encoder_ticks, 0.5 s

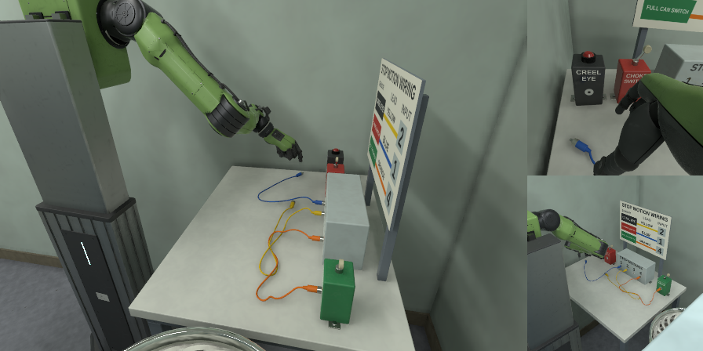R joints -19 47 102 -84 137, 345 -533 966, 39 -18 -90, -38 -92 2, 50, tips 15 1 124, 15 89 126, 6 43 74, -10 41 66. Torso joints 891. Base. Camera -676 -713 1406, 86 25 -45, 26 -96 -2
1829,2588,3213,1089,3609,50,15,1,124,15,89,126,6,43,74,-10,41,66,891,0,0,2048

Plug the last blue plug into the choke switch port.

1866,2577,3180,1090,3586,18,17,25,106,17,69,108,7,43,74,-10,41,66,891,0,0,2048
